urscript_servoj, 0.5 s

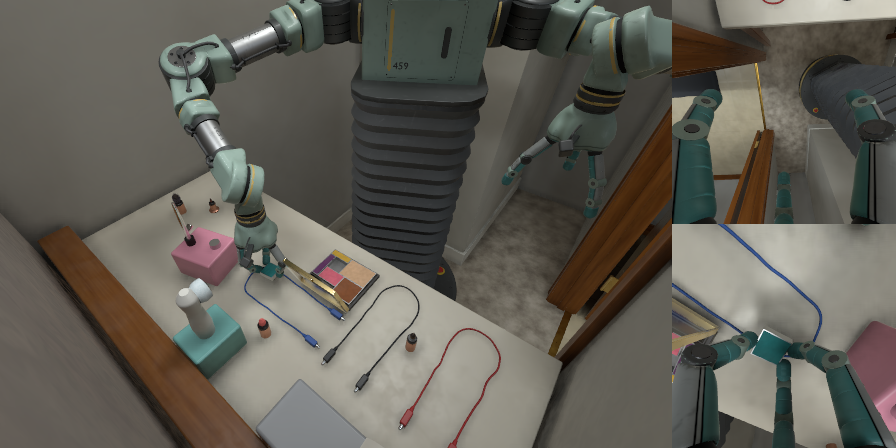R joints 81 47 -111 95 -120 74 -42, 487 -295 40, 0 0 -100, -31 -95 0, 30, tips 0 -42 147, 12 7 146, -12 7 147. L joints 81 61 -70 133 -130 127 -63, 360 275 260, 0 0 -100, 0 -100 0, 142, tips 0 82 147, 71 -41 147, -71 -41 147. Torso joints 435. Base. Camera 950 4 652, -71 -18 -68, -22 97 -3
servoj([1.4222, 0.8246, -1.9459, 1.6499, -2.0891, 1.2933, -0.7352]) # right
rq_move(201) # right
set_thumb([0.000, -0.042, 0.147]) # right
set_index([0.012, 0.007, 0.146]) # right
set_middle([-0.012, 0.007, 0.147]) # right
servoj([1.4202, 1.0681, -1.2302, 2.3197, -2.2677, 2.2130, -1.1075]) # left
rq_move(0) # left
set_thumb([0.000, 0.082, 0.147]) # left
set_index([0.071, -0.041, 0.147]) # left
set_middle([-0.071, -0.041, 0.147]) # left
set_torso([0.435])
set_base([0.000, 0.000, 0.0000])

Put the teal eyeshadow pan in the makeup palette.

servoj([1.4232, 0.8514, -1.9655, 1.9469, -2.2545, 1.3512, -0.3192]) # right
rq_move(206) # right
set_thumb([0.000, -0.039, 0.147]) # right
set_index([0.012, 0.005, 0.146]) # right
set_middle([-0.012, 0.006, 0.146]) # right
servoj([1.4155, 1.0682, -1.2318, 2.3194, -2.2707, 2.2088, -1.1063]) # left
set_torso([0.437])
set_base([0.000, 0.000, 0.0004])
